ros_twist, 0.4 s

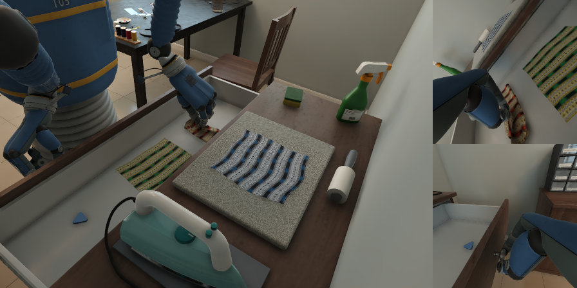R 348 -310 38, 53 -4 -85, -6 -100 1, 7, tips 25 45 198, 31 83 198, 11 72 101, -19 69 90. L 550 198 64, 4 30 -95, -100 6 -2, 0, tips 27 -66 196, 31 -86 198, 11 -72 101, -18 -69 90. Camera 1047 -560 730, -36 67 -65, 84 54 8

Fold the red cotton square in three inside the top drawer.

right_twist: {linear: {x: 0.000, y: -0.001, z: 0.000}, angular: {x: 0.00, y: 0.00, z: 0.00}}
right_gripper: {position: 0.000}
right_thumb: {thumb_x: 0.000, thumb_y: 0.000, thumb_z: 0.000}
right_index: {index_x: 0.000, index_y: 0.000, index_z: 0.000}
right_middle: {middle_x: 0.000, middle_y: 0.000, middle_z: 0.000}
right_ring: {ring_x: 0.000, ring_y: 0.000, ring_z: 0.000}
left_twist: {linear: {x: -0.081, y: 0.019, z: -0.033}, angular: {x: -0.07, y: 0.01, z: 0.01}}
left_gripper: {position: 0.000}
left_thumb: {thumb_x: 0.000, thumb_y: 0.000, thumb_z: 0.000}
left_index: {index_x: 0.000, index_y: 0.000, index_z: 0.000}
left_middle: {middle_x: 0.000, middle_y: 0.000, middle_z: 0.000}
left_ring: {ring_x: 0.000, ring_y: 0.000, ring_z: 0.000}
